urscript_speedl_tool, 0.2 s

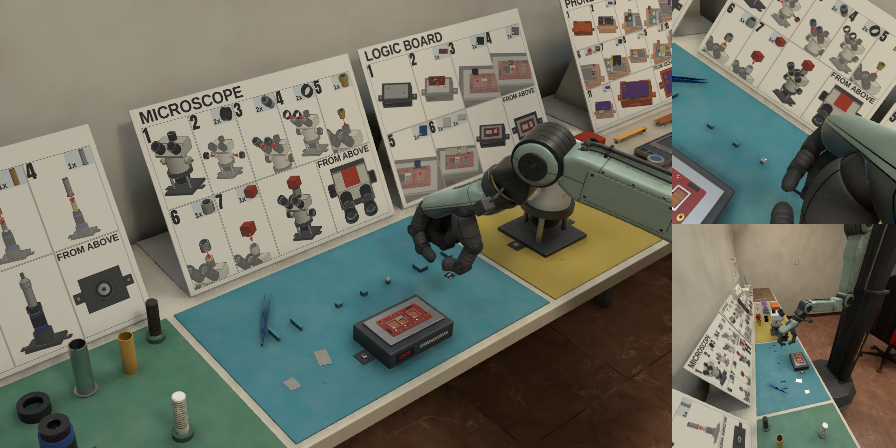R 169 731 1040, -8 99 -7, -66 0 75, 5, tips 22 39 129, 24 73 131, 8 52 89, -13 48 80. Camera 790, 1 53 85, 100 -1 0

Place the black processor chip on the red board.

speedl(in_tool([-0.186, 0.064, 0.005, 0.04, 0.00, -0.22]), a=5)
rq_move(246)
set_thumb([0.000, 0.000, 0.000])
set_index([0.000, 0.000, 0.000])
set_middle([0.000, 0.000, 0.000])
set_ring([0.000, 0.000, 0.000])
